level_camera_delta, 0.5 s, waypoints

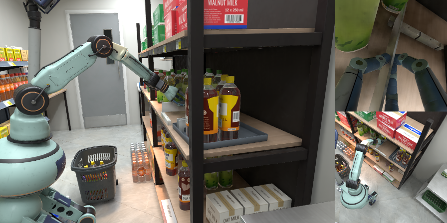R 103 265 1291, 79 61 11, 12 3 -99, 0, tips 0 -9 146, 5 4 145, -5 5 146. Base. Camera 1204, -1 24 97, 100 4 0

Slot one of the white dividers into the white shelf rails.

R498524499501500495535t500527481i470481470m530480471 B500500500
